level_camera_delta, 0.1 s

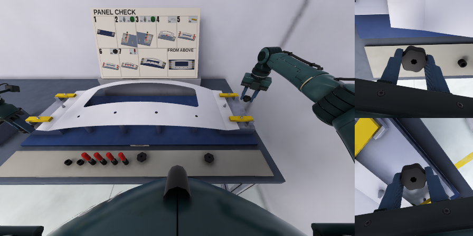R 365 373 508, 0 100 1, 88 0 -47, 35. L -612 372 304, 1 100 1, 97 -1 -25, 35. Base. Head 0 46. Camera 494, 0 72 70, 100 0 0

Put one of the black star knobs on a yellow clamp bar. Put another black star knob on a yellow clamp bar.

R500500500500500500465 L489501501500494501465 B500500500
